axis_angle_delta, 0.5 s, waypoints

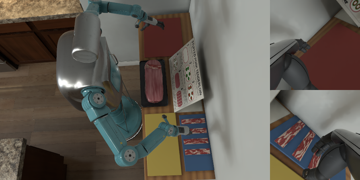R 478 -362 942, 0 0 -100, 100 -8 0, 46, tips 15 16 124, 21 77 125, 4 77 125. L 405 411 983, 0 0 -100, -100 7 0, 96, tips 15 33 110, 21 -125 110, 4 -127 111. Base. Camera 288 -636 2367, -4 39 -92, 99 -11 -9

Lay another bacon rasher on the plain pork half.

right position: 4.9 -11.6 -3.0; rotation: -0.38 -0.50 0.78 0.7; gripper: 4.6; thumb: 0.0 0.0 0.0; index: 0.0 0.0 0.0; middle: 0.0 0.1 0.0
left position: 0.0 0.0 0.0; thumb: 0.0 0.0 0.0; index: 0.1 0.0 0.0; middle: 0.0 0.1 0.0
base: 0.0 0.0 0.0
